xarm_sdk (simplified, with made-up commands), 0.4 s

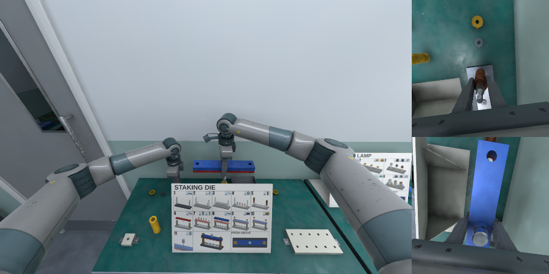R 655 -91 1023, 0 0 -100, 100 -2 0, 50. L 659 150 903, 0 0 -100, 100 0 0, 30. Base. Camera 149 -1 1551, 83 -1 -55, -1 -100 0
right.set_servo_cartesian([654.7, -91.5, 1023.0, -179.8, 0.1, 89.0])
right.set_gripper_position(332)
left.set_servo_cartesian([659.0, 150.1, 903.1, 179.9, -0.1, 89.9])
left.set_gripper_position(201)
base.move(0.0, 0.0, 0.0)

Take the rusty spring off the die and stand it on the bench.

right.set_servo_cartesian([654.2, -91.3, 1028.2, -179.8, 0.0, 89.0])
right.set_gripper_position(263)
left.set_servo_cartesian([658.3, 150.2, 913.0, 179.9, -0.1, 89.9])
left.set_gripper_position(167)
base.move(-0.1, 0.0, 0.0)
